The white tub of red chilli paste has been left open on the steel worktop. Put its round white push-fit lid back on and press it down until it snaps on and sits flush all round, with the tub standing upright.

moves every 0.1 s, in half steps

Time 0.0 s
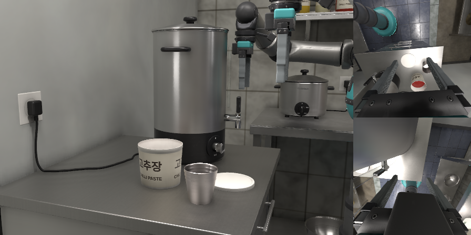C510 R552528540500600500535500594080e592497586 L554516443500600500465500406080e604481405

hold
L496504501499504504500e504496499
L489512502497510508486e508490501
L478524503495518515500e513486500
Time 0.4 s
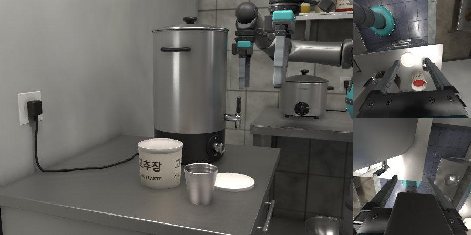C510 R552528540500600500535500594080e592497586 L552518443496600499460497408067e605479405

L464536504490528522484e513494498
L454544505488534528500e506512494
L449550507487538529486
L450550510489542532500
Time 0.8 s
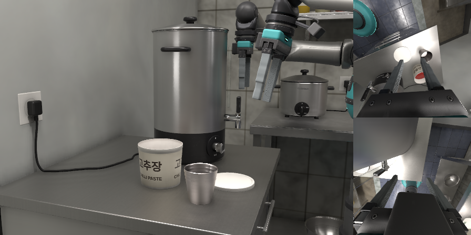C510 R551528540500600500535500594080e592497586 L542528445474596494440479423043e607481404

L454550511488542534485
L455548512486540533500
L459548513486540533492
L462550516488542534500
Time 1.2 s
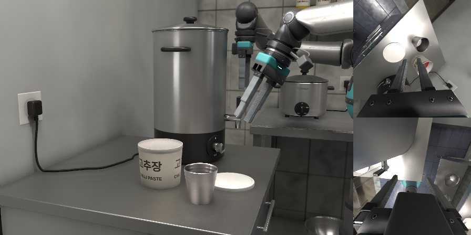C510 R551528540500600500535500594080e592497586 L532539447449586497427455448026e611482403

L466550518488542534500
L471548522487540531500
L477548522487540531500
L485548524488542534500
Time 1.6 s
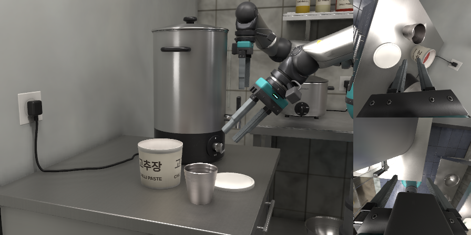C510 R551528540500600500535500594080e592497586 L527550452431572508429434476026e612482402

L494548528488542534500
L498546529487540531500
L499544532487540531500
L500540530487538531500e496548494
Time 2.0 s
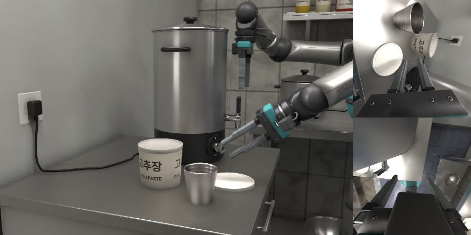C510 R551528540500600500535500594080e592497586 L526560459421555526444417503026e611489401

L503538529489536530500
L502532524491530524500
L503524516492520516500
L501514509495512509500
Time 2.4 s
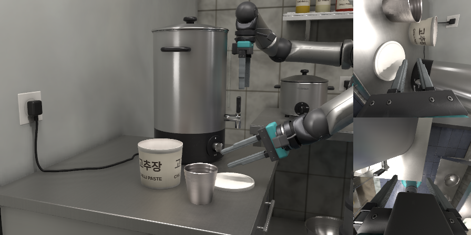C510 R551528540500600500535500594080e592497586 L527567464419544538459410518026e609497401

hold
L500502500
hold
hold
L498514499
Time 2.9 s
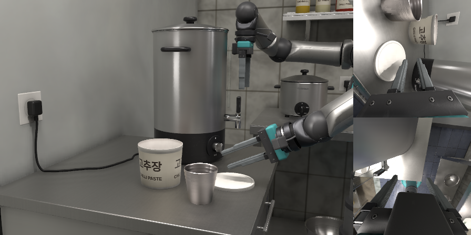C510 R552528540500600500535500594080e592497586 L527567464419544539460410519026e609497401

L498528499
L498536499
L501536498
L518524492
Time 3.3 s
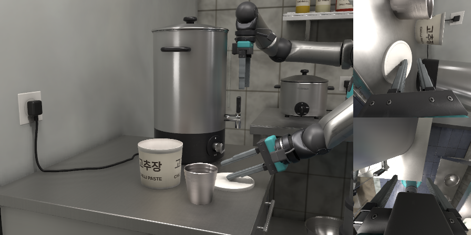C510 R552528540500600500535500594080e592497586 L527574464419543539461410519025e605501402

L538512484
L552514478
L557514478
L554514479
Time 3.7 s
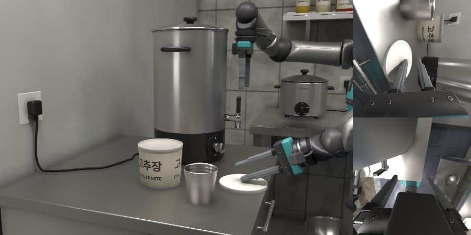C510 R552528540500600500535500594080e592497586 L536574460418542539462409518025e609498401

L547514483
L531514490
hold
L508514494
hold
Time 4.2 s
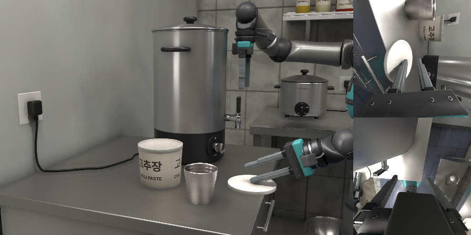C510 R552528540500600500535500594080e592497586 L540574459418542539462409518025e612496400

hold
L513496492501500503500
L524484487505500510500
L542484477507498517500
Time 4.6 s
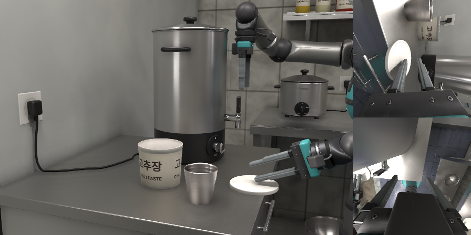C510 R552528540500600500535500594080e592497586 L544572457416536540468407516026e613495400

L562492469509498522500
L572502466512500526500
L566510468514502526500
L543524481514502526500
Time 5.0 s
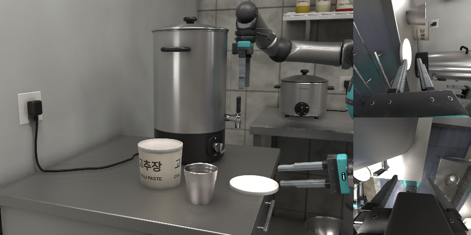C510 R552528540500600500535500594080e592497586 L559573449411516543485401507026e610499400

L517538493512500526500
L499538504509498522500e441588530
L487530508507498515500e470564523
L480518510504498508500
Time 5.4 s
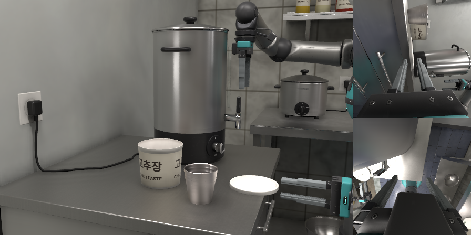C510 R552528540500600500535500594080e592497586 L558580450410500543499400500026e599516406

L473506510
L480502508
hold
hold
hold
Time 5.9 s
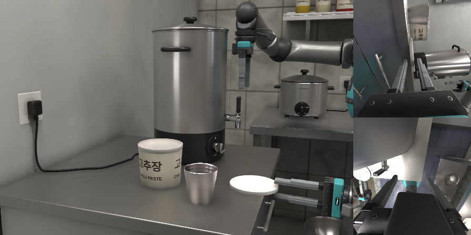C510 R552528540500600500535500594080e592497586 L555581452410500543500400500026e598517407

L503498497
L505498493500500500474
L504498495
hold
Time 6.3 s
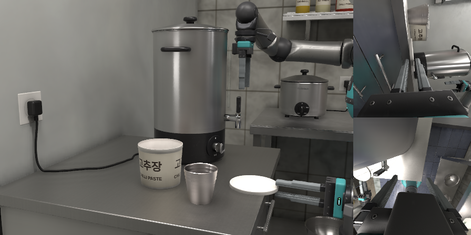C510 R552528540500600500535500594080e592497586 L556580451410500543500400500014e598517406

hold
hold
hold
L500498500
L499482497
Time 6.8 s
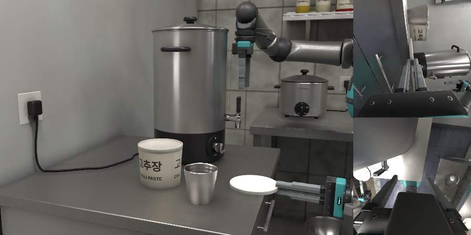C510 R551528540500600500535500594080e592497586 L556580451410500543500400500008e598517406

L497462497
L489438502499498497500
L477420505499496496500
L471412504499496496500
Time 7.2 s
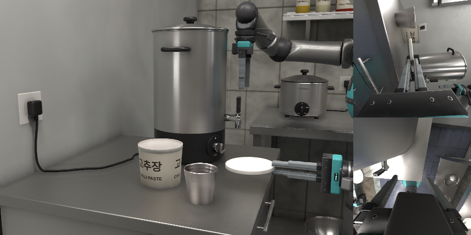C510 R552528540500600500535500594080e592497586 L552565451409503540497400501008e604503402

L468412506498496495500e560416487
L456416505498494495500
L445422506498492495500
L428440511498492493500
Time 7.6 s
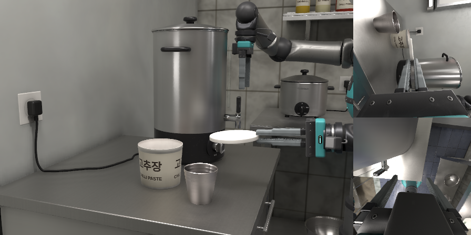C510 R552528540500600500535500594080e592496586 L541547453407507536493400502008e616487400

L416458515496490492500
L407478516496490492500
L403494516499492491500
L402504514499490491500
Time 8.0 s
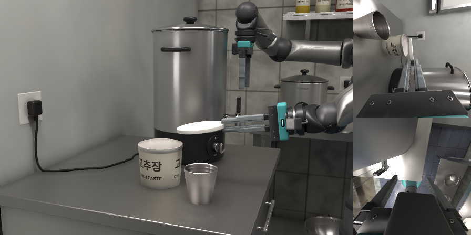C510 R552528540500600500535500594080e592496586 L521543456405514529487401503008e613489401

L404508515496490492500
L405512515496490492500
L410512515496490492500
L428510511498492495500
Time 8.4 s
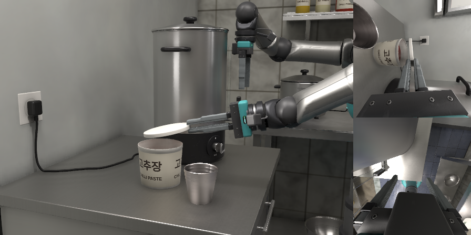C510 R551528540500600500535500594080e592496586 L501545460405519523481402504008e601500403

L450506508499494496500
L473504503
hold
hold
hold
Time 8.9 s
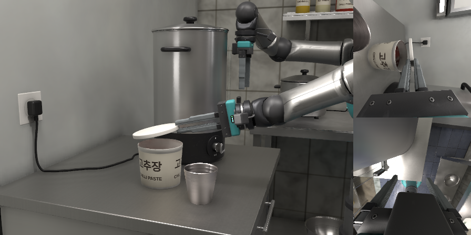C510 R552528540500600500535500594080e592496586 L496545461404521521480402504008e596503405

hold
hold
L501504498
hold
hold
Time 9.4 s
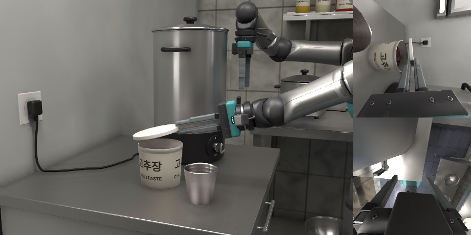C510 R552528540500600500535500594080e592496586 L496546460404521521480402504008e596503405

hold
L502510501
L504522499499500502500
L504524499
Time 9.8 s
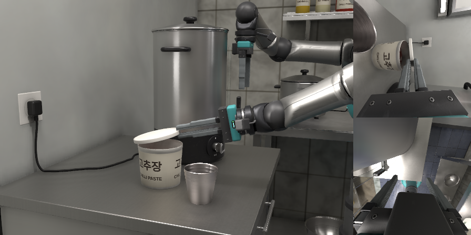C510 R552528540500600500535500594080e592496586 L497549460404520521480402504008e596504405

L504520501
L504514499
L509506499
L511502498
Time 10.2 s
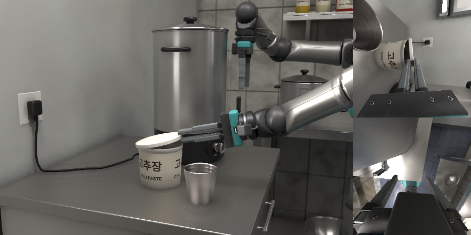C510 R551528540500600500535500594080e592496586 L498551460404520521481402504008e596505406

L511502498500500500514
L505502498499500497505
hold
L500498500
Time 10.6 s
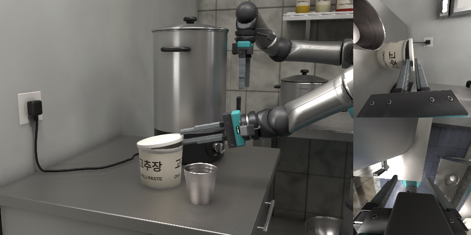C510 R552528540500600500535500594080e592496586 L499551460404521521480402505013e596504405

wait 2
L503500499
L504506499
L504514499500500500505
L503514499
